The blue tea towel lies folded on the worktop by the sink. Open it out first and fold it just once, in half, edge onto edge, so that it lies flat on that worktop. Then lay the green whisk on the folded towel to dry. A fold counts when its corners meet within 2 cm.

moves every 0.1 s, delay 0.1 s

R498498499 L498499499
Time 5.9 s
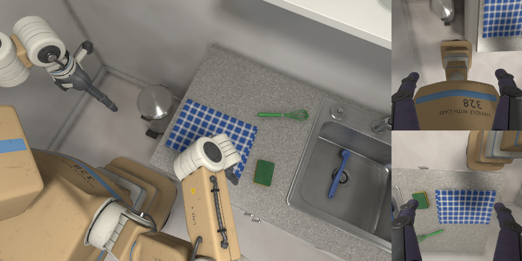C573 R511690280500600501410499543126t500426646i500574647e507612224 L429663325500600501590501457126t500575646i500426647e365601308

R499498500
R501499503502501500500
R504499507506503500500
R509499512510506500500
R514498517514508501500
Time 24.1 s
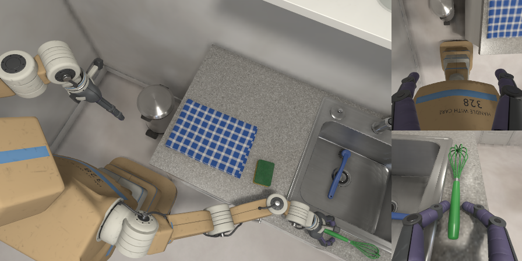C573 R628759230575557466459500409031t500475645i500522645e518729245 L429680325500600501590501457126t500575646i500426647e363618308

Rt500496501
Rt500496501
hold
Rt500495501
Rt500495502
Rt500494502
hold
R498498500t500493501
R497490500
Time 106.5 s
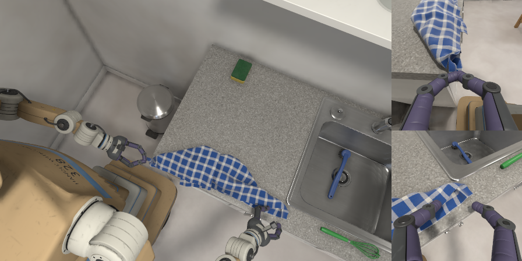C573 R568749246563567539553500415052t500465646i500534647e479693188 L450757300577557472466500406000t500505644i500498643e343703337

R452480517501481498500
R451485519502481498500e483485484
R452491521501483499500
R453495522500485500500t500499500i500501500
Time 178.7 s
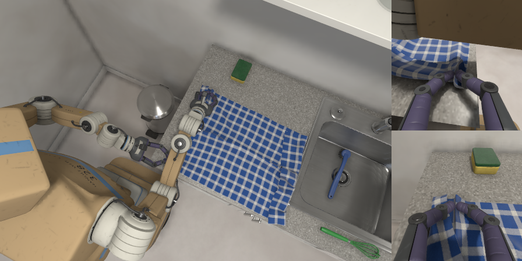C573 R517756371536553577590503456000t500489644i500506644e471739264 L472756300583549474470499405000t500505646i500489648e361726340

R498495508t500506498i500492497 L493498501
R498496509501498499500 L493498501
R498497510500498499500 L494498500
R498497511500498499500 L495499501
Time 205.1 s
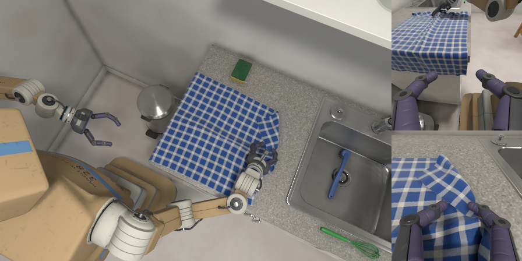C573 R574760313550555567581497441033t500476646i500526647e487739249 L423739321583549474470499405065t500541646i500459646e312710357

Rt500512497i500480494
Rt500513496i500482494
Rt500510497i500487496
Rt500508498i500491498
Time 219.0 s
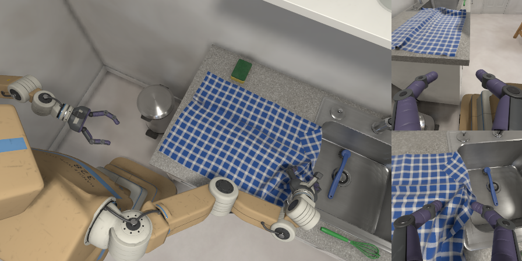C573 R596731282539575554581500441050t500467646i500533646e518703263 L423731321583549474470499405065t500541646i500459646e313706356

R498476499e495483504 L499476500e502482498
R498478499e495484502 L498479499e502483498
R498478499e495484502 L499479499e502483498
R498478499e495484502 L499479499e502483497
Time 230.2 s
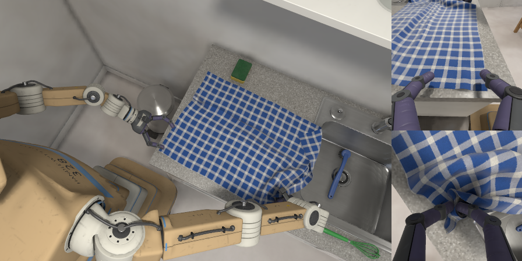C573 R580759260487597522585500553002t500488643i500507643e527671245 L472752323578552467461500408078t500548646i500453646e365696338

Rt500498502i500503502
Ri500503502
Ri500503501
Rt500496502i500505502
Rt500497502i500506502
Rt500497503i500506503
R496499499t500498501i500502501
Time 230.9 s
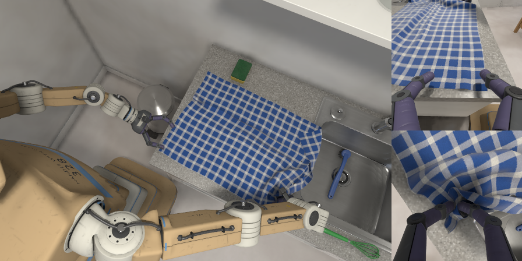C573 R580759260487597522585500553006t500488644i500510645e527671245 L472752323578552467461500408078t500548646i500453646e365696338

Rt500503499i500493498
R496499500t500508497i500485494
Rt500509496i500484493
Rt500509497i500486494
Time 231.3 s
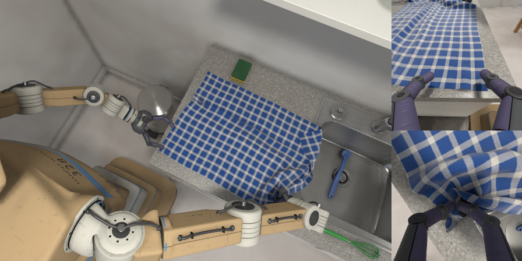C573 R580759260487597522585500553000t500490644i500507644e527671245 L472752323578552467461500408078t500548646i500453646e365696338

hold
R497499500
Rt500509496
Ri500485493
hold
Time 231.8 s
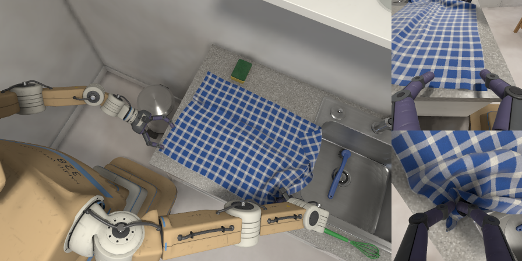C573 R580759260487597522585500553000t500490644i500507644e527672245 L472752323578552467461500408078t500548646i500453646e365696338

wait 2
R498494499499500499500 L499499499
R498488498498499498500 L500501499
R498484496497499497500t500510496 L501503499
R498483495496500496500 L501504499
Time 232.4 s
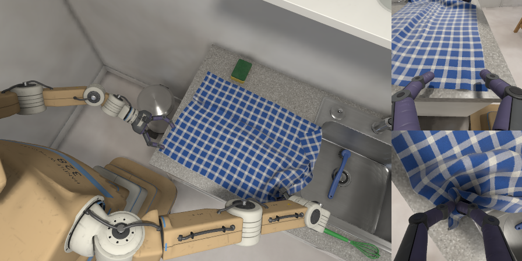C573 R580757259488597520585499553000t500490644i500506644e528668247 L473753323578552467461500408078t500548646i500453646e366696338

R499486493496501495500e505484500 L501504500
R498489492495500494500 L501504500
R498492491495500494500e506485487 L501504499
R498494492495500495500 L501505499
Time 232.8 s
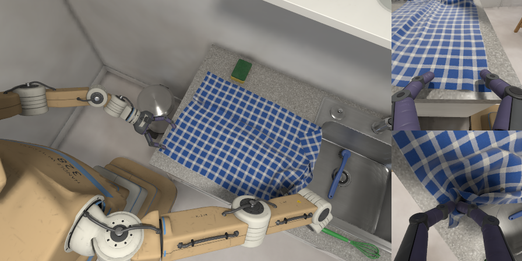C573 R582753257495599515585496553000t500490645i500507645e530663246 L474755323578552467461500408078t500548646i500453646e368695337

R499494492495500494500 L501505500
R500494492495500494500 L502504500
R501494492496500495500 L501503499
R501496495498500496500 L500502499
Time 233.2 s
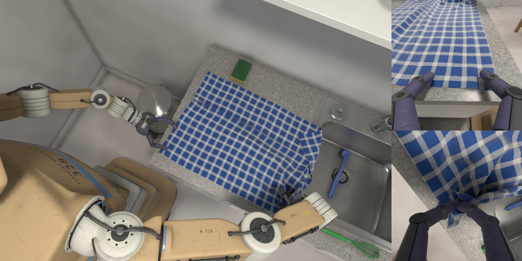C573 R583751253504600507584492553000t500490645i500507645e532658235 L475758323578552467461500408078t500548646i500453646e372694335

R499497497 L499500500
hold
hold
hold
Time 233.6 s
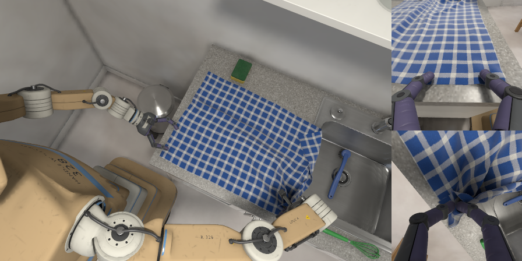C573 R584751253507600506584491554000t500490645i500507645e532657233 L476759323578552467461500408078t500548646i500453646e373694334

hold
hold
R496498499
R495498499 L497498499
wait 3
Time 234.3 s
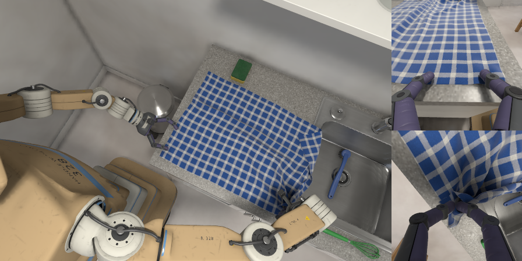C573 R584751252507600506584491553000t500490645i500507645e532657232 L475759323578552467461500408078t500548646i500453646e372694334

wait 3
L499499499
L499501499
L500502498
L500501498
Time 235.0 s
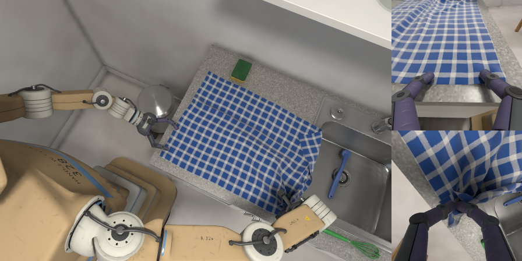C573 R584751252507600506584491554000t500490645i500507645e532657232 L476760323578552467461500408078t500548646i500453646e374693333

L499501498
L498501499
L499500498
L498498500
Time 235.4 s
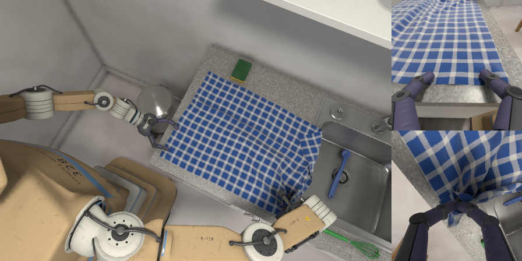C573 R584751252507600507584491553000t500490645i500507645e532657232 L476760323579552467461500408078t500548646i500453646e374693333

hold
L498498499
Li500499500
Lt500500501
L498498498
R497497500500500500500e500503502 Le498505502
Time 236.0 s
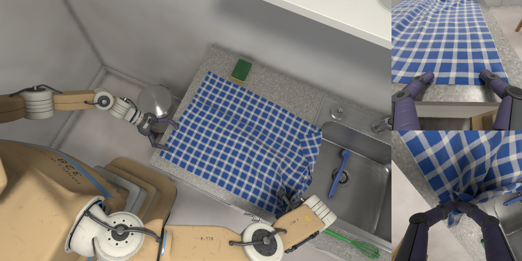C573 R584751252507600506584491553000t500490645i500507645e532657232 L476760324578552467461500408079t500549646i500453646e374693333

Re501505500 Le494511505
R497497499e501508497 Le492516507
Re501510497 Le493517507
Re501511498 Lt500500499e494518507
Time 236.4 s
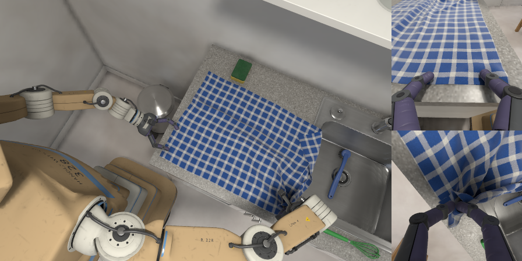C573 R584751252507600506584491553000t500490645i500507645e532658230 L476760323578552467461500408079t500548647i500453646e372697335

Re501511498 Le495517506
Re501510500 Le497514505
R497499500e501508502 Le499509504
hold
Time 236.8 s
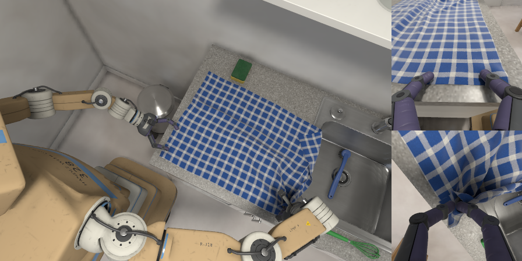C573 R584750252507600507584491554000t500490645i500507645e532662228 L476760323578553467461500408079t500548646i500453646e368705338

hold
hold
hold
hold
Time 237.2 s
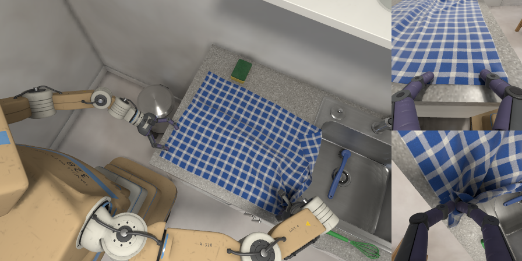C573 R584751253507600506584491554000t500490645i500507645e532663227 L476760323578552467461500408079t500548646i500453646e368706339

L498499499
L498500499
L498502499
L498503499
hold
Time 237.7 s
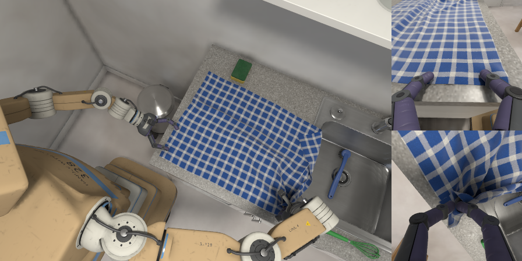C573 R584751253507600506584491554000t500490645i500507645e532663228 L476760323579552467461500408079t500548646i500452646e368706338

Lt500500501
Li500500501
L497502498
R498498499 L497502496
L496502494
L495502493
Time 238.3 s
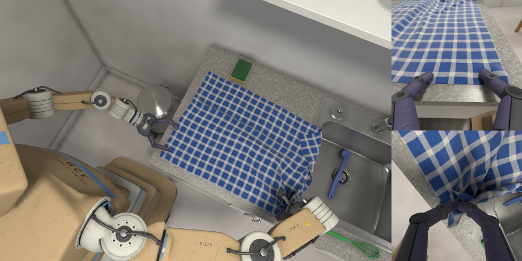C573 R584751253506600506584491554000t500490645i500507645e532663228 L476760323579552467461500408079t500547646i500451647e368706338

L495502493t500496500i500509500
L495502494t500491499i500517499
L495502496t500488499i500522498
Lt500489499i500516498
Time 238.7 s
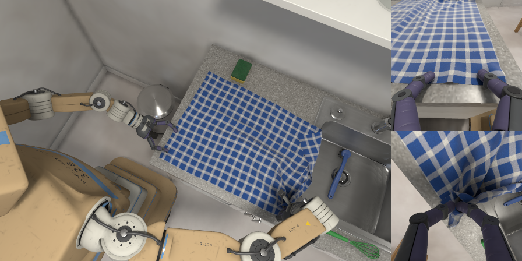C573 R584751252506600506584491554000t500490645i500507645e532663228 L475760320579552467461500408064t500541646i500460647e366708338

L497502500t500491499i500510499
Lt500492500
L498502501
Li500501500
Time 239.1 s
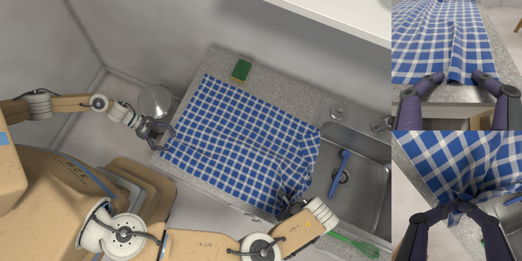C573 R584751252507600506584491553000t500490645i500507645e532663228 L475760320579552466461500408044t500533645i500472645e366708338

Li500500501
hold
Li500499501
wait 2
Rt500509496i500487494
Rt500507498i500490496
Rt500505498i500492497
R499498498500500498500t500504499i500493498
R501498496499500497500i500494498
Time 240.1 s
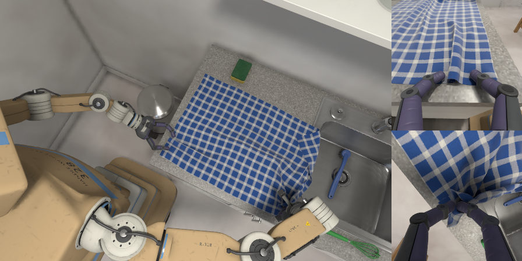C573 R584751252507600506584490554000t500490645i500507645e532663227 L475760320579552466461500408042t500531646i500472646e366708338

R502497495499500496500t500503499i500495498
R502497496499500496500
R502497496499500496500
R502498496499501497500i500496499
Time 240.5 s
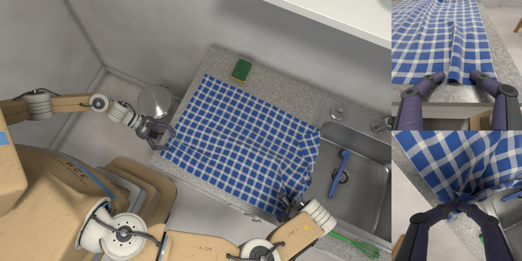C573 R585750251513599505583487554000t500490645i500507645e532662224 L475760320579552466461500408042t500531646i500472646e366708338

R503498495499501496500
R503498495499500496500
R502498495499500496500
R502498496498500496500
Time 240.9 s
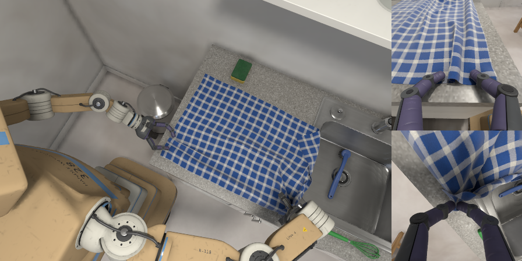C573 R587750249518598503583484553001t500490645i500507646e531661222 L475760320579552466461500408042t500531646i500472646e366708338

R503498496498500496500
R503498496499500496500
R502498496499500496500
R502497496499500496500
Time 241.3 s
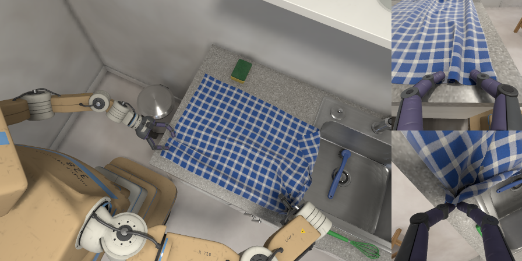C573 R589750247522597501582480554000t500490645i500507646e531661220 L475760320579552466461500408041t500531646i500472646e366708338

R502497496499501497500
R503497496499501497500
R503497496499500496500
R503498496499500496500
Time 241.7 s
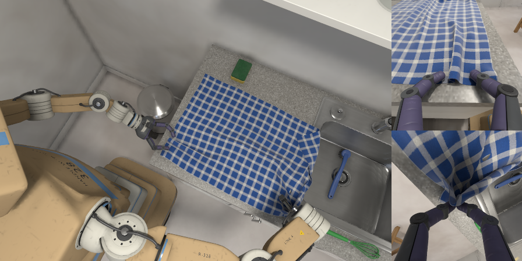C573 R591750246527596499582478553000t500490645i500507646e531661219 L475760320579552466461500408041t500531646i500472646e366708338

R502499496499500496500
R502499496498500496500
R502498496498500496500
R503497496499500496500
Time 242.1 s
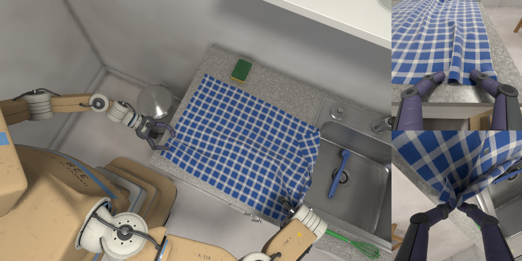C573 R593750244533594497580474554000t500490645i500507646e530660217 L475760320579552466461500408041t500531646i500472646e366708338

R502497497
R500498498
R499498499500500499500
hold
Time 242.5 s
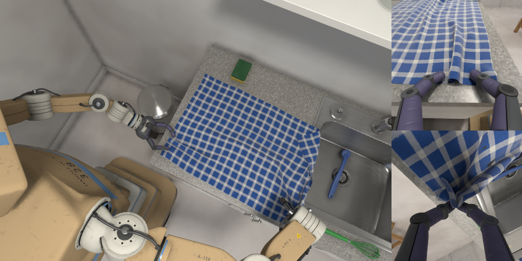C573 R594749243535594497579472554000t500490645i500507646e530660216 L475760320579552466461500408041t500531646i500472646e366708338

R498498500
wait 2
L498501500
L498500500
hold
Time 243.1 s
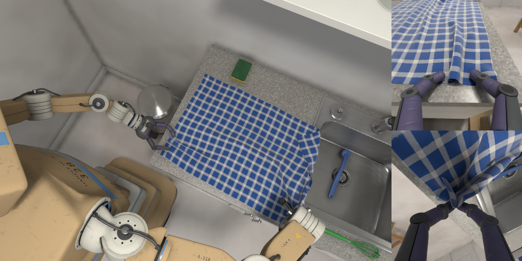C573 R594749244535594497579472554000t500490645i500507646e530660216 L475760320579552466461500408041t500530646i500472646e366708338

Lt500501500i500497500
L497500499t500508501i500490501
L497499498t500517501i500482501
L497499497t500518500i500481500
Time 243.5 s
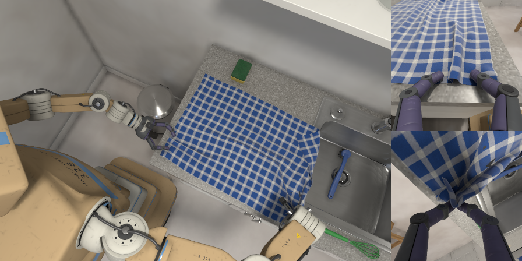C573 R594749244535594497579472554000t500490645i500507646e530660216 L474760320579552467461500408049t500533646i500467647e366708338

L497500497t500516499i500484499
L497502497t500510499i500489499
L497502498t500507499i500492499
hold
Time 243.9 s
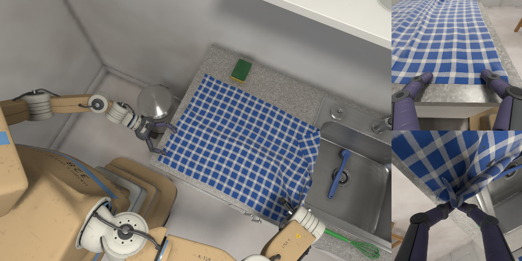C573 R594749244535594497579472554000t500490645i500507646e530660216 L474760319579552467461500408084t500550646i500450646e365709337

Lt500504500
Li500497500
Li500498500
Lt500500501i500501501
L498501499t500493501i500511501
Lt500487500i500519500
Lt500484499i500523498
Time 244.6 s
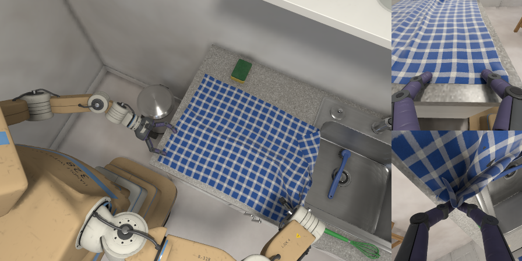C573 R594749244535594497579472554000t500490645i500507646e530660216 L474760319579552466461500408074t500546646i500456647e365709337

L498501500i500517498
L498500500t500492499i500508499
Lt500491500i500506500
Lt500493500i500503500
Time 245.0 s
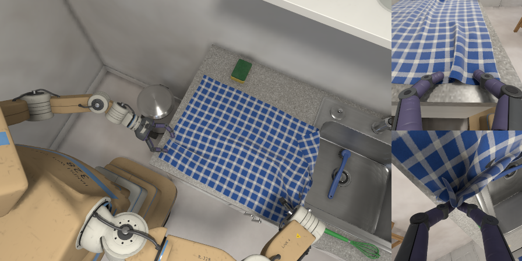C573 R594749244535594497579472554000t500490645i500507646e530660216 L474760319578552466461500408048t500535645i500471645e365709337

hold
Lt500497500i500501501
Li500500501
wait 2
L498499499
hold
L498499500
L498498500
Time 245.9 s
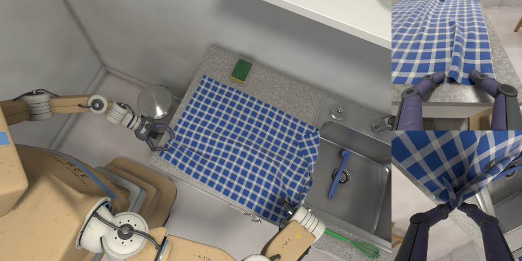C573 R594749244535594497579472554000t500490645i500507646e530660216 L474760319578552467461500408040t500529645i500472646e365709337

hold
hold
L499497499
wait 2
Lt500512501i500488501
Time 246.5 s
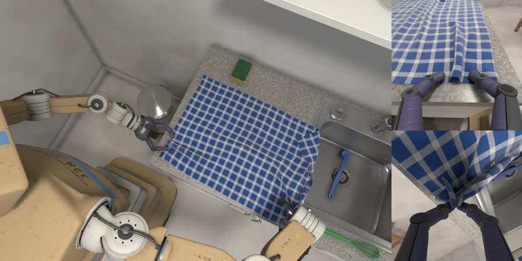C573 R594749244535594497579472554000t500490645i500507646e530660216 L474760319578552467461500408040t500529645i500473646e364709337

Lt500521501i500479501
hold
Li500488499
Li500495499
